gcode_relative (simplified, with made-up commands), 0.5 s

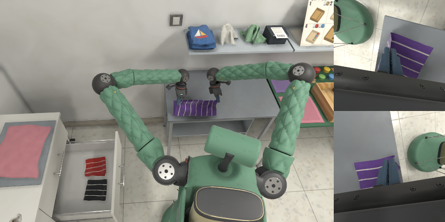R 688 -38 858, -18 -31 -93, -95 -19 25, 2. L 636 228 846, -26 4 -96, 95 19 -25, 2. Base. Camera -419 222 2120, 61 5 -79, 12 -99 3

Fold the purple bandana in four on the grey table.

T1 G91 G1 X25.6 Y8.4 Z-24.3 A-3.9 B6.9 C0.5 S3.4
T2 G91 G1 X24.5 Y7.3 Z-23.4 A-1.8 B7.5 C-0.1 S0.0
